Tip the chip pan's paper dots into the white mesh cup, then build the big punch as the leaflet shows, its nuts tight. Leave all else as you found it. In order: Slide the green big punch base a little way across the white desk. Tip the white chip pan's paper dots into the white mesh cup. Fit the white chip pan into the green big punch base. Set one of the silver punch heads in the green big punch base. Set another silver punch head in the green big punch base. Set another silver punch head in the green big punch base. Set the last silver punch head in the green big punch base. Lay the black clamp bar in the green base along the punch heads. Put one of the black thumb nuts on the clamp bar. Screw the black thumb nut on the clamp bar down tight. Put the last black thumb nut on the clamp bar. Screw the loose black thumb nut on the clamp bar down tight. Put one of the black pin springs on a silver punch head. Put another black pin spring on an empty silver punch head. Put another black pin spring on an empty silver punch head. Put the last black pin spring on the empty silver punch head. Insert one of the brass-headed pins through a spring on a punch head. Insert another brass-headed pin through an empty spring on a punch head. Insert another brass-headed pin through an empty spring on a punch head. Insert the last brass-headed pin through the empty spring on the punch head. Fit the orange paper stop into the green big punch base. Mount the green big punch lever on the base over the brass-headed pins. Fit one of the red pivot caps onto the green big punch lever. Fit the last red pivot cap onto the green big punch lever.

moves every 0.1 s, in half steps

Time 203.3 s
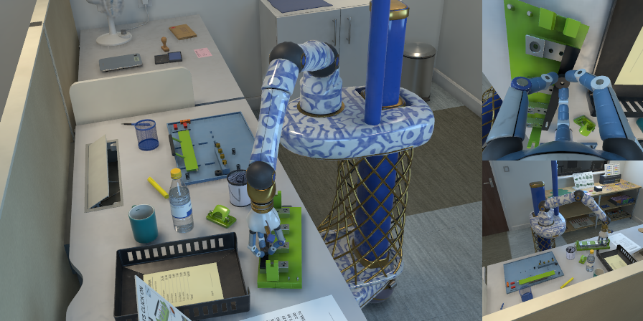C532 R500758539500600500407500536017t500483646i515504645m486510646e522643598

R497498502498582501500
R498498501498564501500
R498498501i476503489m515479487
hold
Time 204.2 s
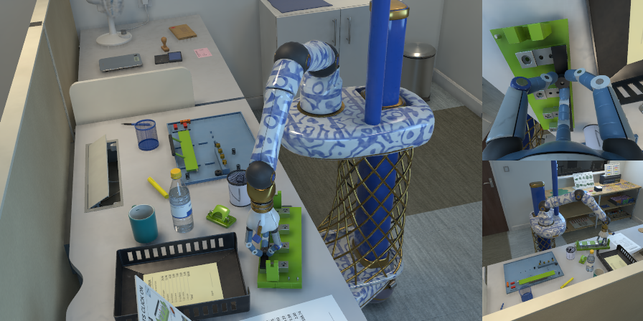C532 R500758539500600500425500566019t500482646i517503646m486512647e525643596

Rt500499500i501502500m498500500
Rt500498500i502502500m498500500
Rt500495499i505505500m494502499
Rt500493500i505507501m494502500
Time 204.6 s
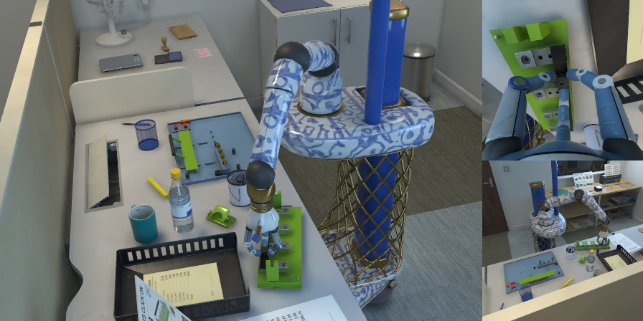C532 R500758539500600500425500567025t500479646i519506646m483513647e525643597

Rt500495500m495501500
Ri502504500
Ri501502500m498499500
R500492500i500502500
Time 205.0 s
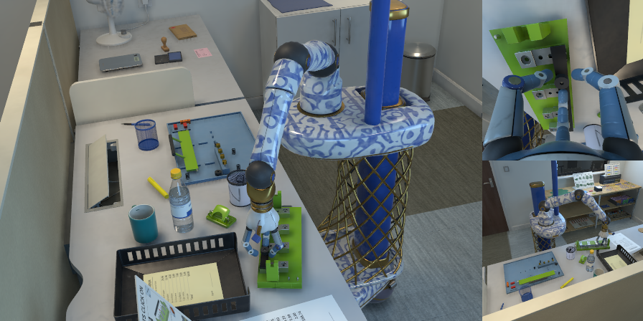C532 R500758539500600500425500567035t500474646i523512646m478513647e525643596

R500484500
R500472500
R501466502
R500476503
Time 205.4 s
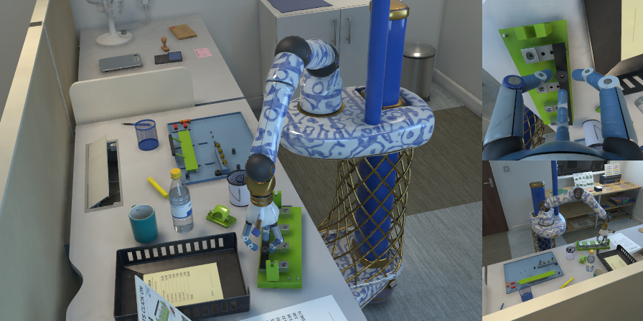C532 R500752539500600500425500566035t500474646i522513646m477513647e526639598

hold
hold
hold
R497486512500506500500t500501500i499500500m501499500
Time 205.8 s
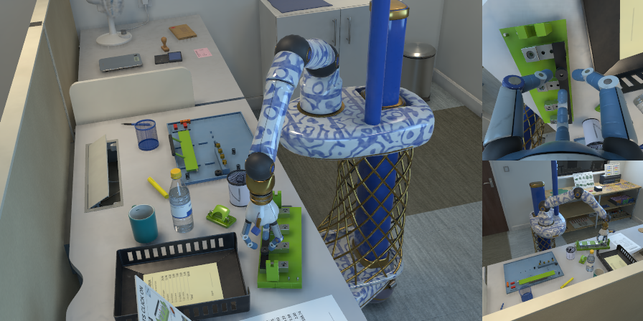C532 R500752540500600500426500567035t500474646i522513646m477513647e526638598

R491472531500512500500t500503499i496498498m505497498
R482464560500524500500t500501500i499499500m502499500e492446536
R474466586502534499500t500502500i497498499m504498499
R465476605502542499500t500508497i490494496m510494495
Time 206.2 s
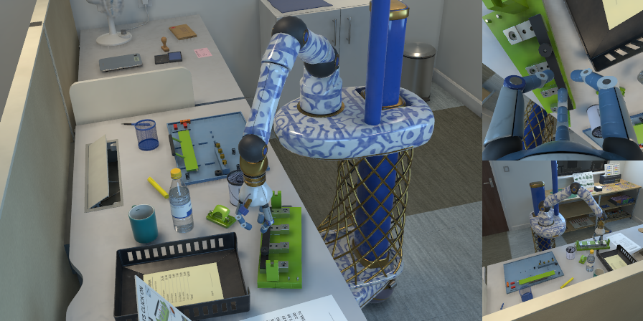C532 R495745554500600499440500580029t500476646i519511645m481511646e524628605

R462490614500548500500t500499500i500500501m501500500
R460498621501550502500t500504499i495497498m506497498
R462498621503550500500t500497502i505503503m494504503
R461498623502550499500m495503502
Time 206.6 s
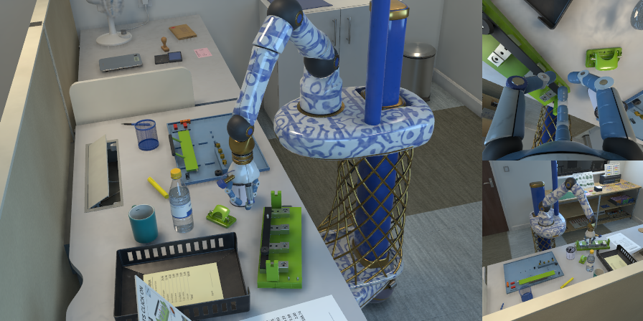C532 R487744579499600499473500596023t500479646i517510645m484510645e522618615

R460500621502550499500
R461500623502550499500
R463500619502550499500
R461500620502550499500
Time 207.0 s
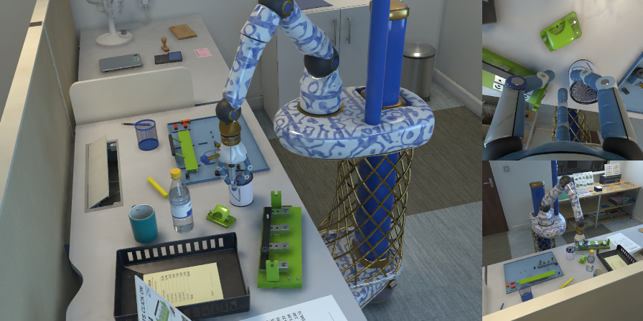C532 R478744605500600499510501599029t500477646i520511647m480512646e516613626

R461500620503550500500
R460498621503550500500
R460498618502548499500
R462500617502548499500e464496556
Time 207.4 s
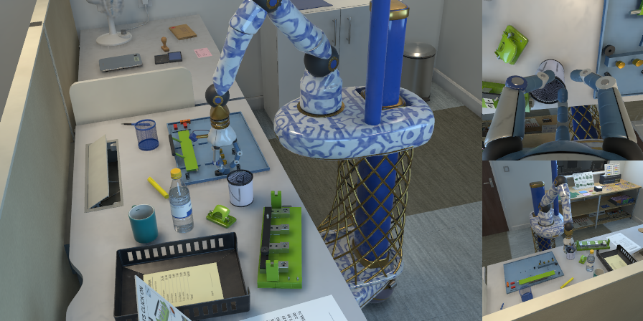C532 R471744628500600500542500591029t500477646i520511647m480512646e510610636

R465504615503546500500
R467516604501542502500
R471530583500534500500
R479548563500526500500
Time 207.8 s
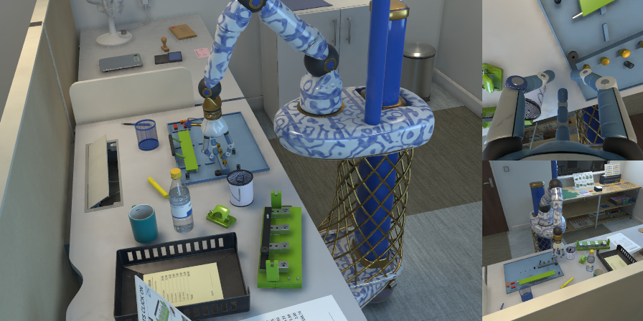C532 R463749652501600500569500572030t500477646i520511647m480512646e501613647

R486558545501518502500
R492550526501512502500
R495534516500508500500
R499516508
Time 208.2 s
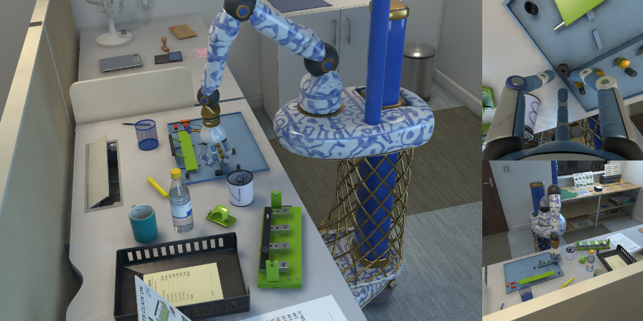C532 R461758657501600500575499566030t500477646i520511647m480512646e492620651

hold
hold
hold
hold
R502510499
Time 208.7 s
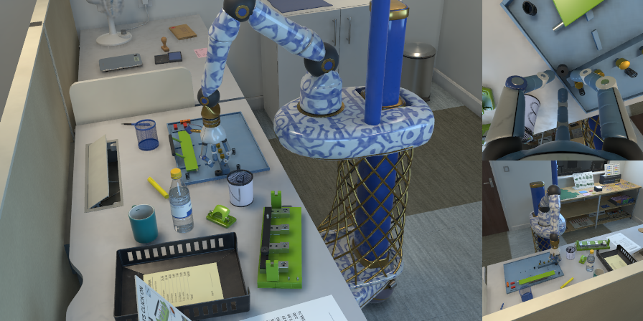C532 R461758657500600500575500566030t500477646i520511647m480512646e491620651

R502524496501498502500
R500538497
R502542499500498500500
R500534500
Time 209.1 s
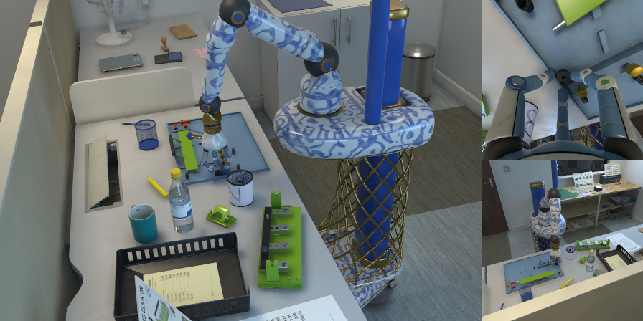C532 R461765657500600501574499567030t500477646i520511647m480512646e487626651

R502522499
R502510499
hold
R500502500
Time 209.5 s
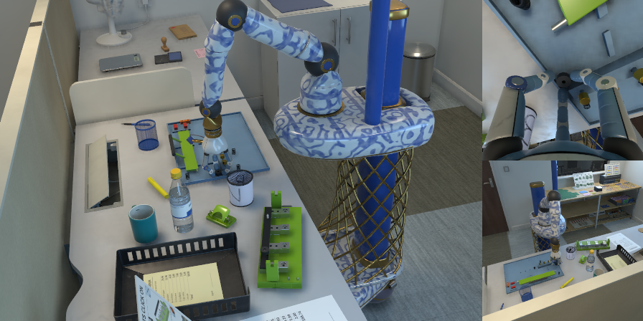C532 R461768657500600500574500567029t500477646i520511647m480512646e485628652

Rt500499501
Rt500501501i497498500m501499501
Rt500504501i495497500m503498501
Rt500504500m504497500
Rt500505500i495497500m505497500
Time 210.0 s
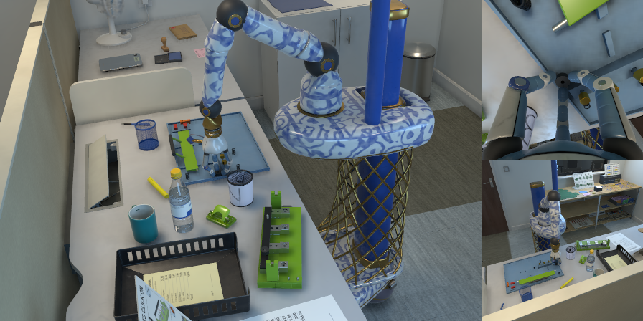C532 R461768657500600500574500567023t500480647i516509647m482510647e485628652

Rt500505500i495497500m505497500
Rt500501500i497498499m503498499
Rt500505497i492496496m507495496
Rt500509494i488493492m512492492
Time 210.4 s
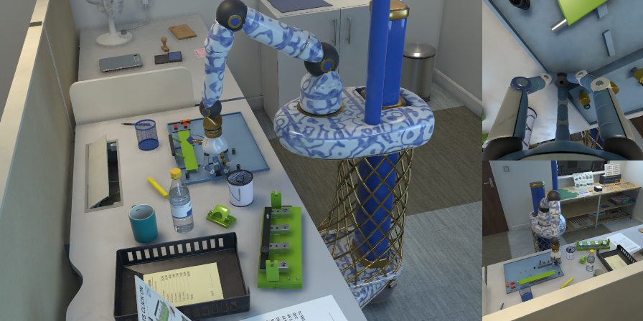C532 R462768657500600500574500567019t500481647i514508647m484509647e485628652

Rt500511494i486492492m514492492
R500500500t500507497i492495495m509495495
Rm508495496
R500498500
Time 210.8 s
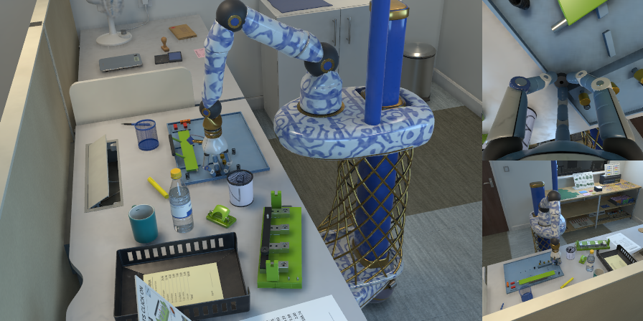C532 R462769657500600500574500567018t500481646i514508646m485509646e485628652

R500488500
R500478500
R500466500
R501462502
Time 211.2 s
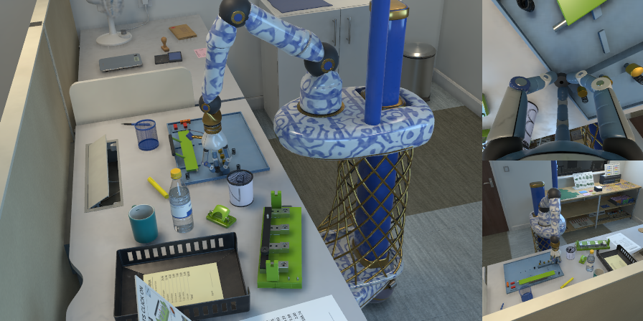C532 R461763657500600500574500567019t500481646i514508646m485509646e488625651

R501474502
hold
hold
hold
hold
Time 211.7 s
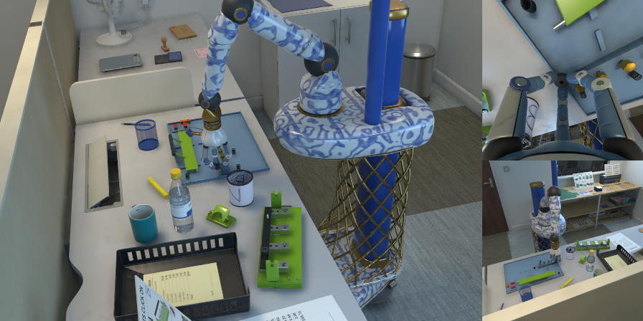C532 R462761657500600500574500567019t500481646i514508646m485509646e490622651

R502484493500488500500
R507466485500470500500
R515442477500448500500
R519428469499428498500t500509497i492494496m509494496
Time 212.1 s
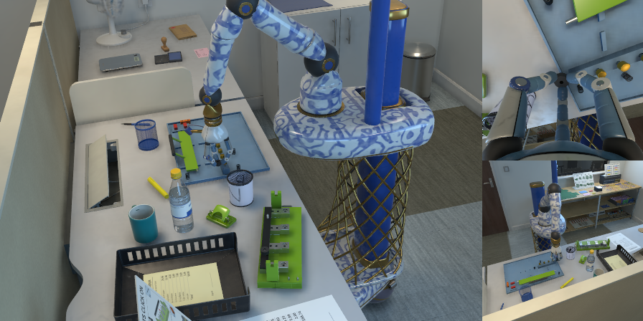C532 R463754654500600500558500581019t500481646i514508646m485509646e495617650

R522436462500416497500t500510496i491493495m510493495
R522458459502412499500t500511495i489492494m511492494
R522480459500410497500m512492493
R522494459499408498500e507492510
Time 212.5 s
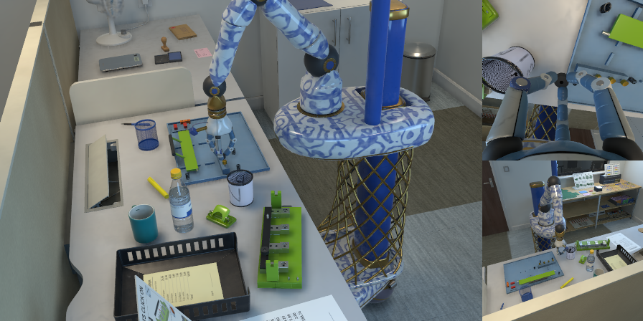C532 R468744646500600501498499600018t500482646i514508646m485509646e504609649

R522500459499408498500e503496508
R522500459499408498500e504496502
R522500459500410497500e503498500
R522500459499408498500e502498499
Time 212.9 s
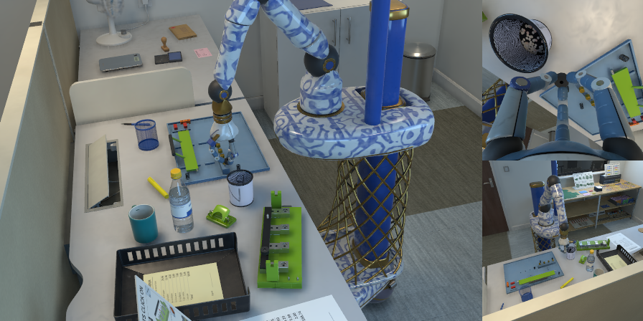C532 R473744637500600502435499576018t500482646i514508646m485509646e505608650

R522500459499408498500e502498499
R525498460499410498500e500500497
R523500461500412500500m511491494e500500497
R522500459500410500500
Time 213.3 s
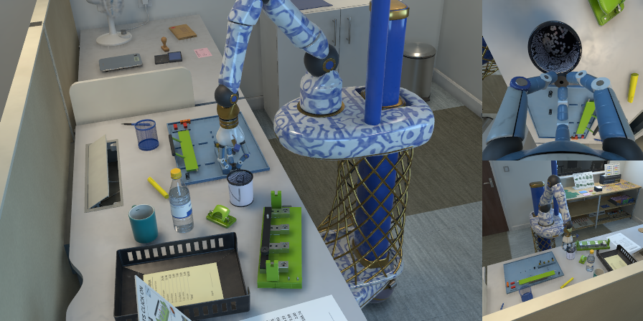C532 R477744629500600502404499527018t500482646i514508646m485509646e506608649

R522500459500408497500
R524500458500408497500
R522500459499410498500
R522500459499410498500
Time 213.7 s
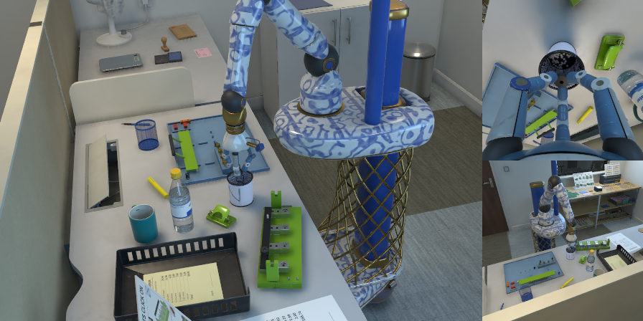C532 R483744619499600502412500452018t500482646i514508646m485509646e505609648

R523500461500410500500
R524500458500408500500
R524500458500408500500
R521500460499410498500
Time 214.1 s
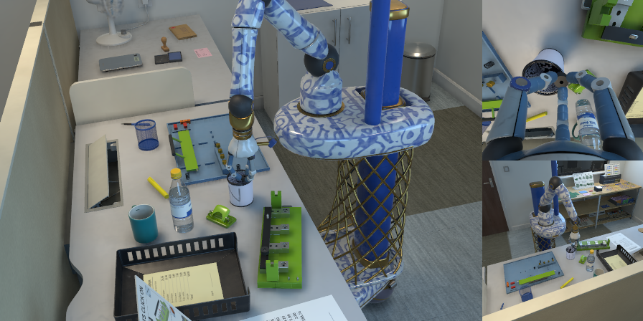C532 R488744610498600501462500407018t500482646i514508646m485509646e504610646

R523500461499412498500
R523500461500410500500
R524500458498408501500e480518500
R522500459497408500500
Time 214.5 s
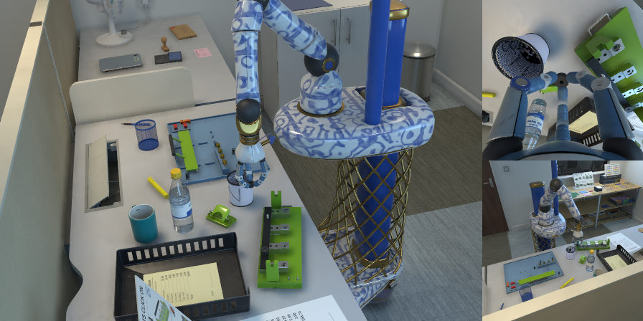C532 R493744601498600499529500404018t500482646i514508646m485509646e501613646

R521500460499410498500
R522500459500408500500
R524500458500410500500t500511495i490491494m510490494
R524500458499408498500
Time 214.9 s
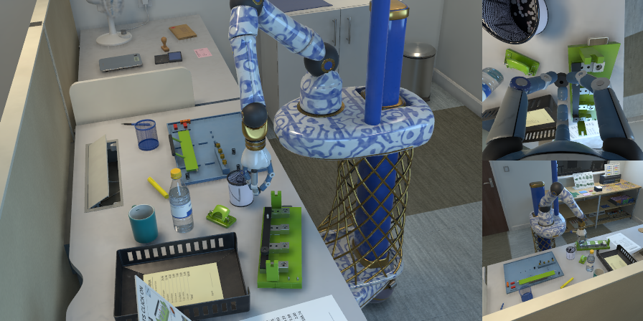C532 R497744592499600498582500443018t500482646i514508646m485508646e496618645

R522506459499408498500
R522514462497410500500
R522524462497412500500
R520532463500420500500
